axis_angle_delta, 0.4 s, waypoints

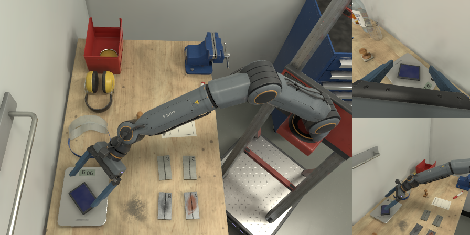R 841 -427 107, 77 -9 -64, -12 -99 0, 126. Camera 918 -22 1193, -40 -30 -86, -68 73 7

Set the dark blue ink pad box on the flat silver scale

position: -3.4 0.5 5.6; rotation: 0.09 -0.99 -0.10 0.9
